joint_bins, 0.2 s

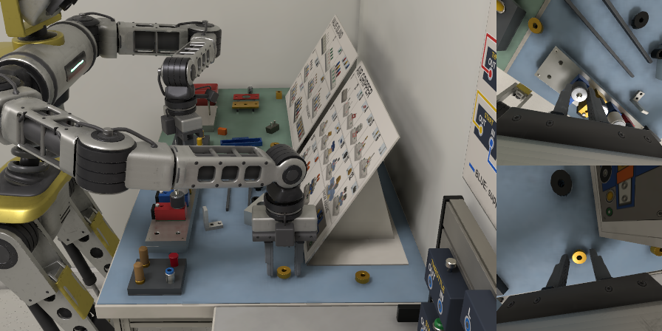R joints 85 39 -98 64 -89 79 -68, 557 -289 19, 0 0 -100, 100 7 0, 39. L joints 83 20 -87 116 -96 93 -51, 325 17 80, 0 0 -100, 55 -84 0, 28. Torso joints 405. Base. Camera 583 -1149 676, -9 88 -46, 100 8 -3

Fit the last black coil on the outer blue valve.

126 128 128 127 128 126 127 90 128 128 128 128 128 128 128 37 128 128 128 128
